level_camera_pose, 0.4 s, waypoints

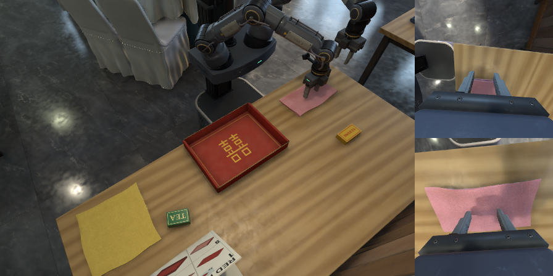R 408 890 816, 0 100 0, 83 0 56, 59. L 554 814 943, 0 100 0, 57 0 -82, 44. Base. Camera 1706, -7 83 55, 100 8 0
R602723454500600500583500556059 L639704486500600500557500418044 B500500500

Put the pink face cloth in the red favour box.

R602726454
